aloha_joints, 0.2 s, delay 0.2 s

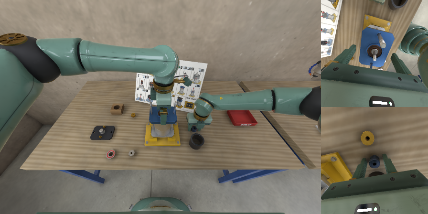R joints 95 36 -116 98 -118 73 -136, 476 -190 12, 0 0 -100, 1 -100 0, 46. L joints 110 10 -100 94 130 -98 23, 452 -10 198, -1 0 -100, -100 -1 1, 102. Torso joints 292. Base. Head 0 48. Camera 164 0 545, 67 0 -74, 0 -100 0
[1.914, 0.181, -1.737, 1.641, 2.272, -1.712, 0.397, 0.93, 1.661, 0.636, -2.032, 1.715, -2.067, 1.277, -2.375, 0.42, 0.292, 0.000, 0.000, 0.000, 0.001, 0.839]

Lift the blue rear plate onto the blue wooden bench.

[1.881, 0.179, -1.749, 1.643, 2.228, -1.691, 0.394, 0.56, 1.734, 0.661, -2.021, 1.770, -2.037, 1.337, -2.391, 0.42, 0.292, 0.000, 0.000, 0.000, 0.001, 0.839]
